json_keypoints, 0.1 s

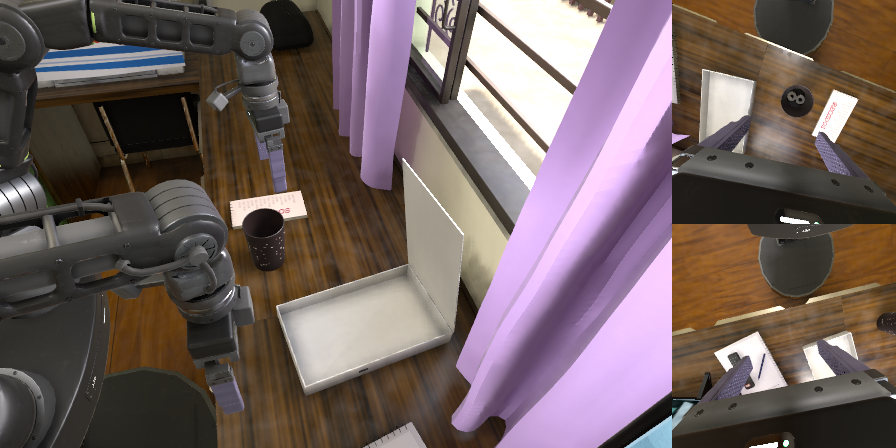R 434 -199 1068, 0 0 -100, 0 100 0, 110. L 544 206 1053, 2 -7 -100, -13 99 -8, 110. Camera 505 -502 1623, 16 67 -72, 97 -23 1
{"right": {"points": [434.2, -199.3, 1187.5, 433.9, -264.2, 1067.5, 433.9, -134.2, 1067.6]}, "left": {"points": [541.0, 215.1, 1173.0, 535.2, 270.4, 1048.3, 552.4, 141.9, 1058.4]}}

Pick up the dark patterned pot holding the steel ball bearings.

{"right": {"points": [433.8, -198.9, 1187.7, 433.6, -263.9, 1067.7, 433.6, -133.9, 1067.7]}, "left": {"points": [530.9, 232.7, 1159.0, 520.7, 277.1, 1030.4, 554.2, 153.2, 1050.6]}}
